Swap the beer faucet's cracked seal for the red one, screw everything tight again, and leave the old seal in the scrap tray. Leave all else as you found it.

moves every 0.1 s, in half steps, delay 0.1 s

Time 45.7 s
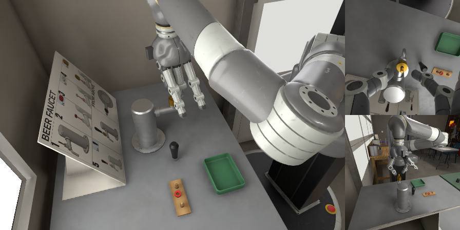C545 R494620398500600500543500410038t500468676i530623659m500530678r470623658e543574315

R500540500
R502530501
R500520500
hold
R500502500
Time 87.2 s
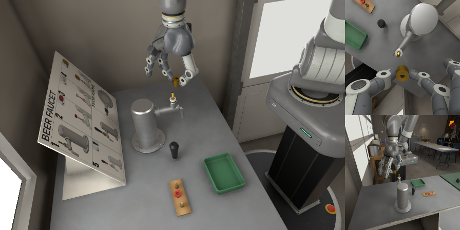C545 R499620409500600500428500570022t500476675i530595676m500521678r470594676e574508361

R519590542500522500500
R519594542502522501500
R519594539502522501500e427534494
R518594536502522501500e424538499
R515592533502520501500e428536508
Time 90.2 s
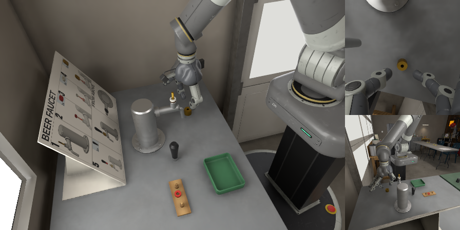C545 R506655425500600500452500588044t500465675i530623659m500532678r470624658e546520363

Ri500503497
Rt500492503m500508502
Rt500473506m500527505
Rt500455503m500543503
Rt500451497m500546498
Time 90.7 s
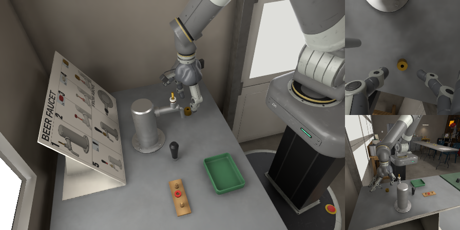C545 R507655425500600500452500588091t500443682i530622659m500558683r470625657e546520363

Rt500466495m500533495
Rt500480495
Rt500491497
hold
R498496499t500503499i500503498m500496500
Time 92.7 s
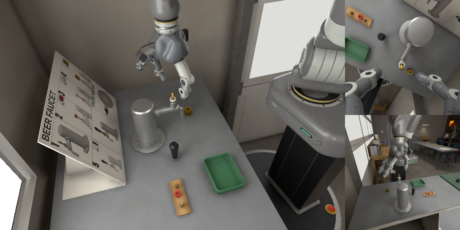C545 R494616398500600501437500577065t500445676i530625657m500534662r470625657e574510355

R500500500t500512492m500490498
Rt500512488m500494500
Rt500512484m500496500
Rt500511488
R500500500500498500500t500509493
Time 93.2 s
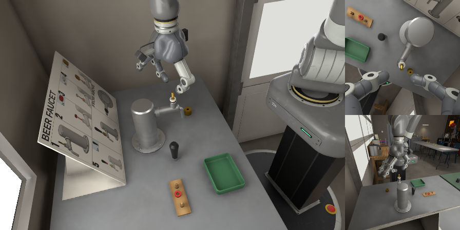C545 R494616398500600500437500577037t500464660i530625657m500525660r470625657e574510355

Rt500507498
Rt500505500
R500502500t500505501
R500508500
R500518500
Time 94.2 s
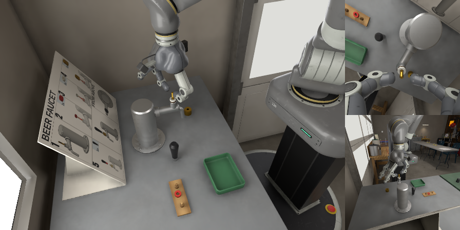C545 R494626398501600500436500577027t500474658i530625657m500525660r470625657e569512353

R502520501e493504496
R500512500499500502500e495502497
R500508500e497502498
R500504500e500502500
hold
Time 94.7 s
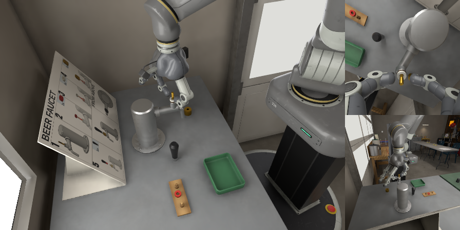C545 R494630398500600500436500577027t500474658i530625657m500525660r470625657e567513352

hold
hold
Rt500502500m500496500
Rt500503500m500495500
Rt500503500m500495500
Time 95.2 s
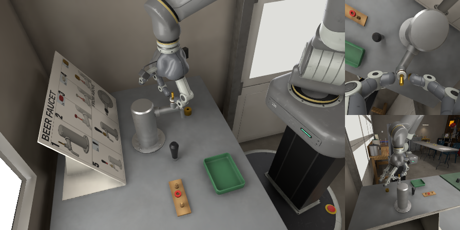C545 R494630398500600500436500577023t500475658i530625657m500522660r470625657e567513352

Rt500504500m500495500
Rt500504500m500495500
Rt500504500m500495500
Rt500504500m500495500
Rt500504500m500495500
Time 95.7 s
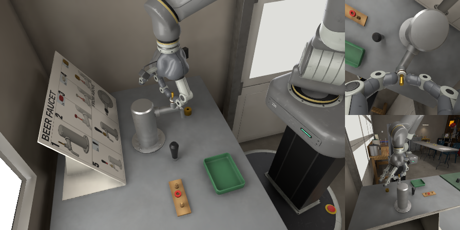C545 R494630398500600500436500577012t500479658i530625657m500515660r470625657e567513352

Rt500500499m500499499
Rt500502498i500498502m500496497r500498502
Rt500504497i500493506m500492495r500493506
Rt500506497i500493506m500490495r500493506
Rt500506496i500492506r500492506
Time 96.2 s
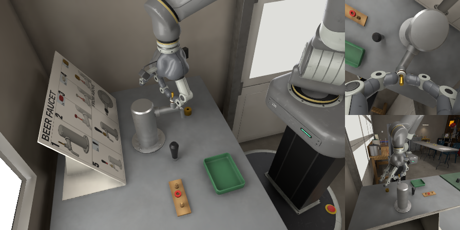C545 R494630398500600500436500577011t500480658i530621660m500514660r470621660e567513352

Rt500507496i500492506m500489495r500492506
Ri500492506r500492506
Ri500492505r500492505
Ri500492505r500492505
Ri500492505r500492505
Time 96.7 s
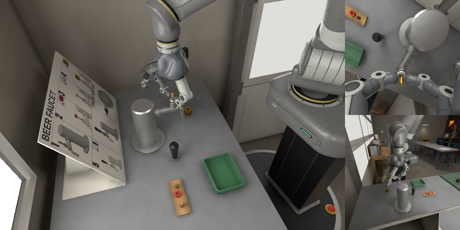C545 R494630398500600500436500577011t500480658i530609669m500514661r470609669e567513352

R500494500i500492505r500492505
R500488500i500492504r500492504
R500482500
R500476500
R500472500i500497501r500496501
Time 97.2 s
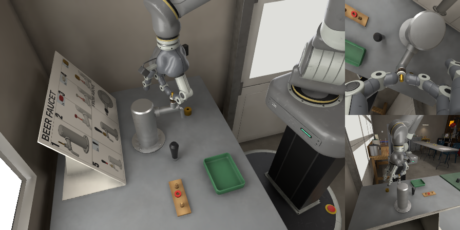C545 R494626398500600500436500577011t500480659i530597675m500514661r470597675e570512353

R500470500
R500472500
R500474500
R500480500
R499486502
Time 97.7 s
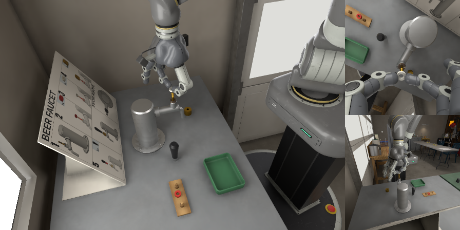C545 R494618398500600500436500577011t500480659i530595676m500514661r470594676e574510354

hold
R500498500
hold
hold
R494502517t500506497m500490495
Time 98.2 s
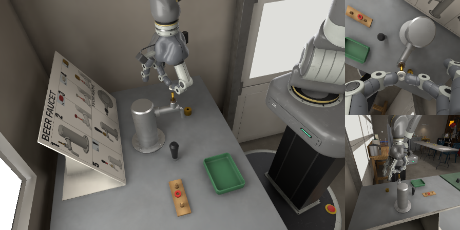C545 R494618398500600500436500577011t500480659i530595676m500514661r470594676e574510355

R485506537502500501500t500505497m500492495
R476512560503500502500m500493496
R472516574503500502500t500504498m500494497r500502500
R470530578502502504500t500503498i500503499r500504499
R473546572504500505500i500505498m500495497r500505498
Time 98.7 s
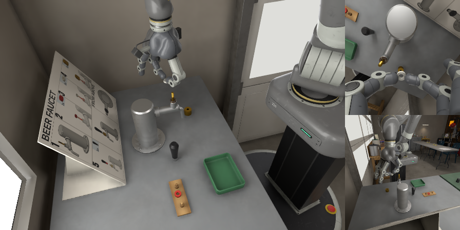C545 R488621412499600502436498577011t500480659i530595676m500514661r470596676e565512358

R479568558506500506500i500507497r500506497e435530503
R484584542506500506500i500506497r500506497
R489596531506500506500i500506497m500496498r500506497
R492602525i500505497r500505497
R494602522504500505500i500504497r500505497
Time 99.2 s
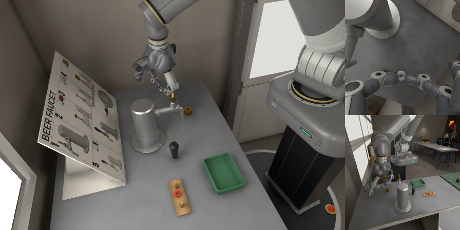C545 R483645426496600505436493577011t500479658i530605671m500514660r470605671e542523362

R493598519506500506500i500503498e445544507
R495586513i500503498r500503498e453542504
R498574508
R500554504i500502499r500502499
R500536500
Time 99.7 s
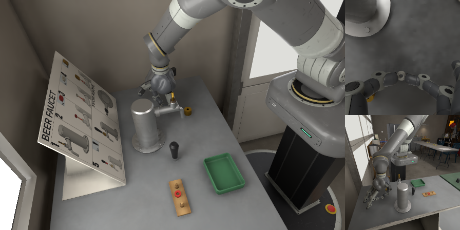C545 R482667430495600508436491577011t500479658i530609669m500514660r470609669e531532364

R501522498
R500512500
hold
hold
hold
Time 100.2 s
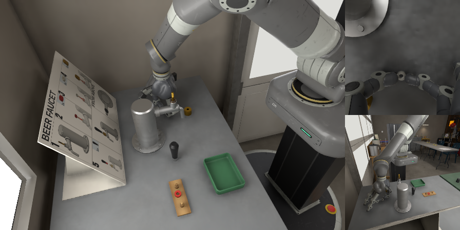C545 R482671430494599508436490577011t500479658i530610668m500514660r470610668e528535365

Rt500501499m500498499
Rt500501500m500499500
Rt500498500m500502500
Rt500497500m500503500
Rt500495500i500501499m500506500r500501499
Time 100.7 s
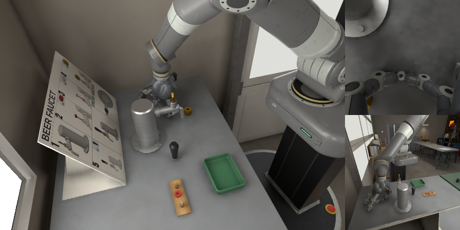C545 R482671430494599508436490577013t500479658i530610668m500515660r470610668e528535365

R500498500t500494500i500508495m500509500r500507495
R498488499498500499500t500496500i500511492r500511492
R500476500495500497500i500510492r500511492
R500458500492500493500t500500499r500508494
R501442498492500493500i500505496r500504496
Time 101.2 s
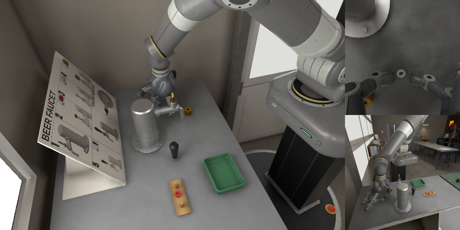C545 R482665430496600505436494577027t500473658i530618663m500524660r470623659e530533366

R502426492492500493500r500502498
R505414487494500494500i500505496r500503497
R507404481496500495500i500504496e550460486
R508398475r500505496
R510398471
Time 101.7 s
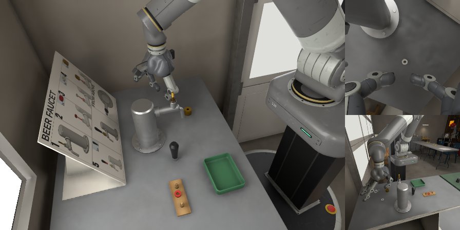C545 R483641425499600500436499577027t500474657i530623658m500524660r470622659e543521364

R512402468r500503497
R517414456r500500499
R521432442e571470482
R526454429e567478477
R529474420r500501500e565482476
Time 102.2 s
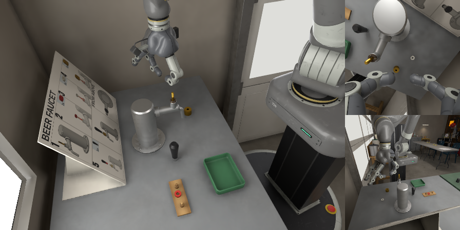C545 R488620412499600500436499577027t500474657i530624657m500524660r470624657e564511361

R528498426r500500501
R524516440r500500501
R514532462
R507542481
R501542494r500501499
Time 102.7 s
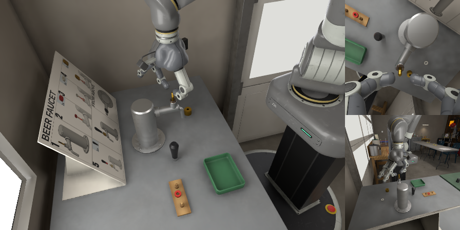C545 R494625398500600501436500577027t500474657i530624657m500524660r470623658e570511356

R501534498
R501522498
R500512500
R500506500
hold
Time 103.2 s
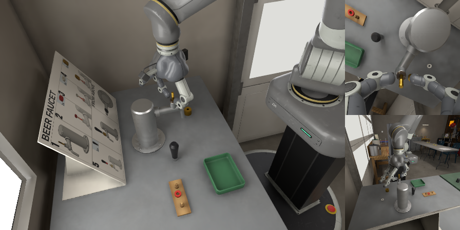C545 R494631398500600500436500577027t500474657i530624657m500524660r470623658e567512355

hold
hold
Rt500505501m500494500
hold
hold
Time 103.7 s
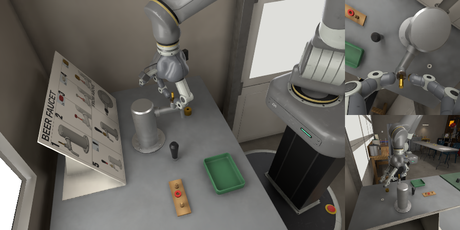C545 R494631398500600500436500577023t500476658i530624657m500522661r470623658e567512355

Rt500503500m500494500
Rt500503500m500494500
Rt500503500m500494500
Rt500501499m500498499
Rt500501498i500499501m500496497r500501499
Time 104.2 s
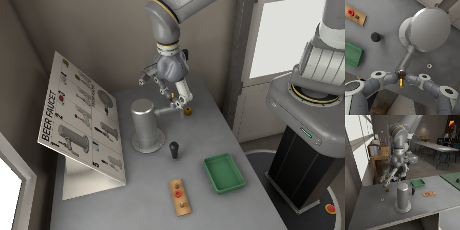C545 R494631398500600500436500577012t500479659i530624657m500515661r470623658e567512355

Rt500502497i500495505m500495496r500498502
Rt500503498i500493506m500494498r500496503
Rt500504498i500493506m500494498r500495504
Rt500505498i500494505r500495504
Rt500506498i500493505m500493497r500498502
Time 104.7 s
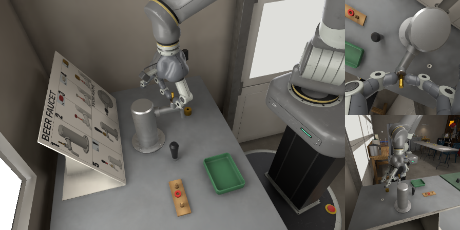C545 R494631398500600500436500577012t500479658i530618663m500514660r470615665e567512355

Rt500506497m500492496r500498501
Rt500507497i500495503m500491496r500498501
R500498500i500493504m500490495r500496502
R500492500i500492505r500492505
R500486500i500492505r500492505
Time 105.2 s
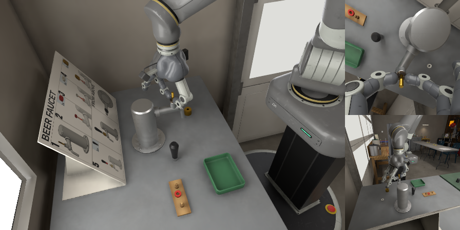C545 R494630398500600500436500577012t500479658i530606670m500514660r470609669e568512355

R500480500t500507496i500492504r500492505
R500474500
R500470500i500496502m500489495r500496502
R501470498i500496502r500497501
R500472500
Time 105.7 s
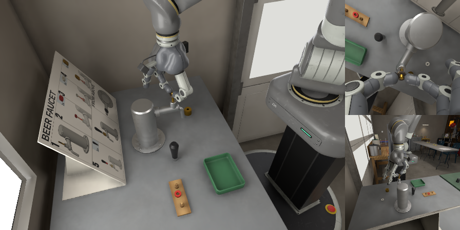C545 R494624398500600500436500577011t500480658i530598675m500514661r470600674e571510356

R500476500i500497501r500497501
R500482500m500489494r500496502
R500488500
hold
hold
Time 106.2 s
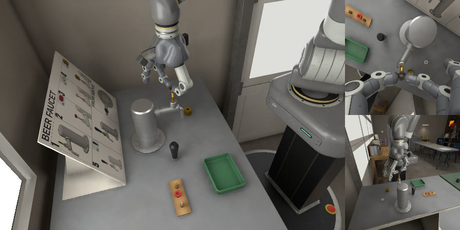C545 R494619398500600500436500577011t500480658i530594676m500514661r470595676e574509358

hold
R512498488502508501500t500506497m500490494r500499500e516502484
R527496474502516501500t500505497m500492495e536502470
R541496462503520502500t500504498m500493496e547514442
R546498458505524503500i500501500r500501499e552530417
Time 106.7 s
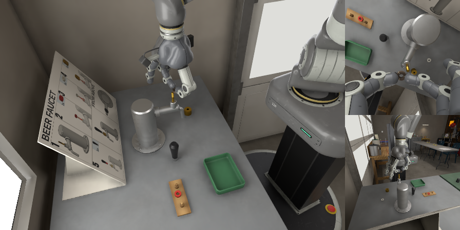C545 R499618394499600502444498583011t500480658i530595676m500514661r470594677e581510351

R550508451505530503500i500503499m500494497r500504498e561532422
R559524444505536503500t500503498i500505498m500495497r500506497e565538427
R562542444506540501500i500506497r500507497e559552417
R559556444507540500500i500507496r500507497e550566413
R554566449509540501500t500503499i500506496r500506497e545574417
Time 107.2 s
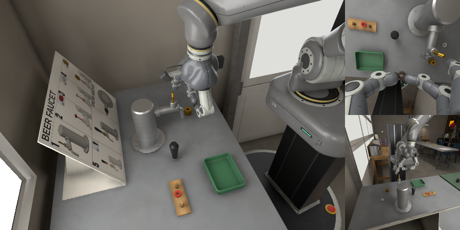C545 R514627379498600509476490597011t500479658i530601673m500514661r470602673e597524327

R555570451509540501500i500505497r500505497
R556570450507542500500i500504498r500504497
R554570449507542500500i500504498m500496498r500503498
R550568451505538499500r500503498
R549564453505536499500i500502499
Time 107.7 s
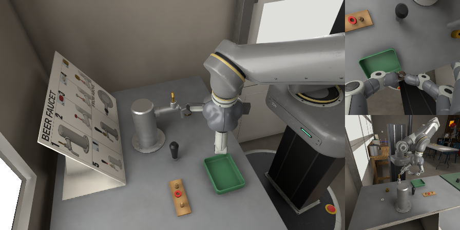C545 R529646365502598518515482597011t500479659i530608669m500514661r470608669e611547309

R541552462504530498500
R531538472503522499500
R517524482501512498500
hold
R501502498498500499500
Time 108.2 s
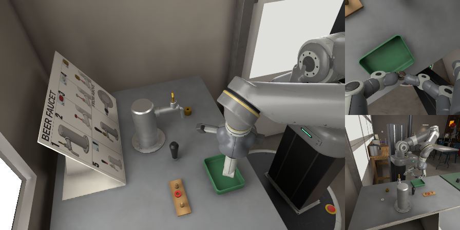C545 R537655358507598521532478592011t500479659i530609669m500514661r470609669e618559304

hold
hold
R494506499
R489514496
R485524493
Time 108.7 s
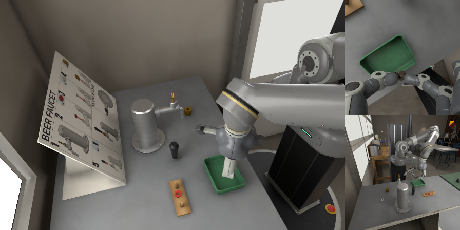C545 R536656358507598520532479593011t500479659i530609669m500514661r470609669e617559304

R485534493
R489538496
R492536498
R497532498
R498524499
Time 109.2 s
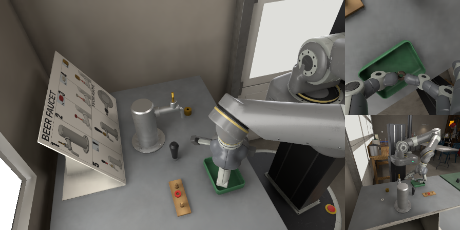C545 R533666357507598520531479593011t500479659i530609669m500514661r470609669e611566301

R500514500
R500508500
R500504500500502500500
hold
hold
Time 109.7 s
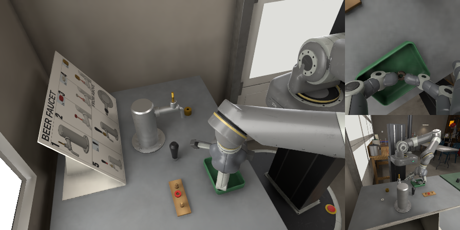C545 R533669357507598520532479592011t500479659i530609669m500514661r470609669e610567300

Rt500502499i500501499m500497499r500501500
Rt500501500i500501500m500499500
Rt500499500i500500501m500501500r500499500
R500500500500498500500t500497500i500499501m500502500
Rt500496500i500499500m500504500
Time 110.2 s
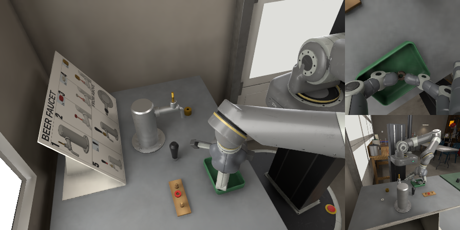C545 R533669357507598520532479592012t500479659i530611668m500514661r470609669e610567300

Ri500506495m500507500r500508495
R502492501t500499499i500510493r500512492
R502484501i500512491m500503499r500512491
R503472502500502500500t500501499i500509493r500508493
R504462505i500505495r500505496
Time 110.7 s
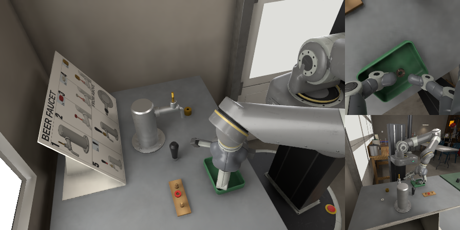C545 R533666357507598520532479592021t500476658i530620661m500521660r470620661e611566301

R506452506500500500500i500503497r500504497
R509450505i500502498
R511460504i500503497
R509472505i500505496
R503486502
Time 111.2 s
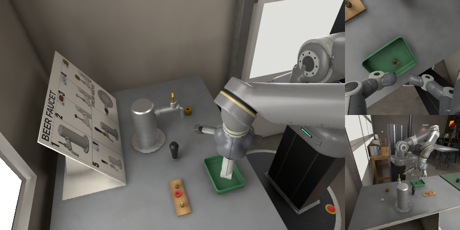C545 R536654358506598520532479592021t500477658i530621660m500521660r470625657e617557305

R500496500
Ri500501499
hold
R497498501500498500500t500497500m500503500
R490486497497488501500
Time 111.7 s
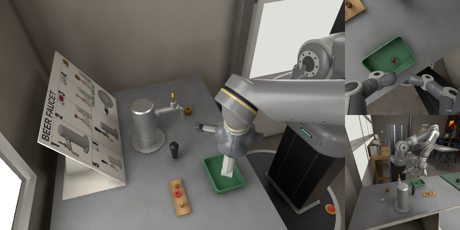C545 R535653358507598520532479593021t500476658i530625657m500521660r470625657e617556305

R480474490495476501500m500503500
R462466482493460500500
R445466472493446500500
R430474465490436501500
R419484461488432500500e441444528
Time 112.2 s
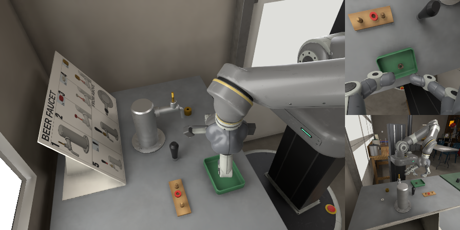C545 R523645352499599514491486599027t500474658i530625657m500524660r470625657e611543312

R413496459489432498500
R411506458490432497500
R419520461489432496500
R429534467489436496500
R447548475490448497500
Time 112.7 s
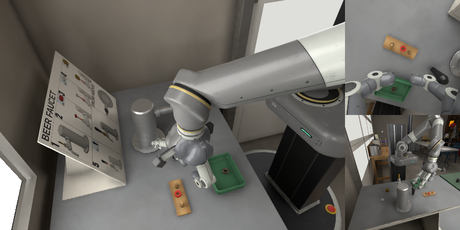C545 R501649341499600503432497574027t500474658i530625657m500524660r470625657e586533319

R465556484495460497500e436514501
R482548491497476498500e459520494
R493534496497490501500
R498518499
hold
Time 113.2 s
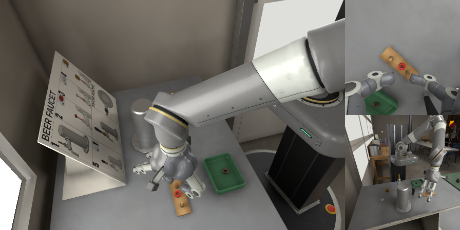C545 R495659338500600500418500558027t500474658i530625657m500524660r470625657e576536319

hold
hold
R500508500
R498518499
R498528499
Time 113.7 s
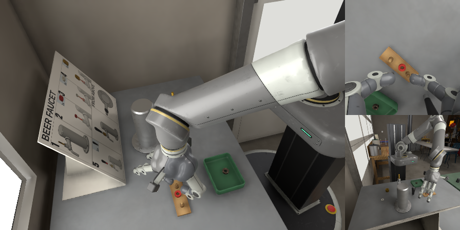C545 R495661338500600500419500558027t500474658i530625657m500524660r470625657e575537319

R499534502
R499532502
R500526500
R500518500
R500510500
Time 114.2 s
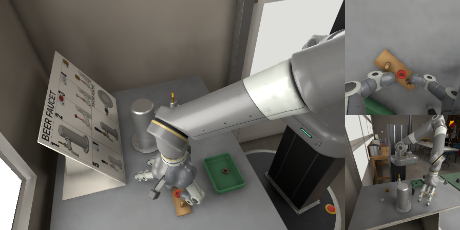C545 R495669338500600500419500558027t500474658i530625657m500524660r470625657e572541317

R500504500
hold
hold
Rt500506500m500495500
hold
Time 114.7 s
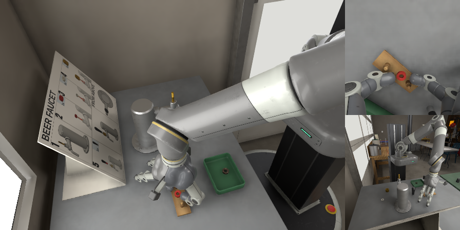C545 R495670338500600500419500558025t500475658i530625657m500523660r470625657e571541317

Rm500495500
Rt500503500m500495500
Rt500502500m500495500
Rt500503500m500495500
Rt500503500m500495500
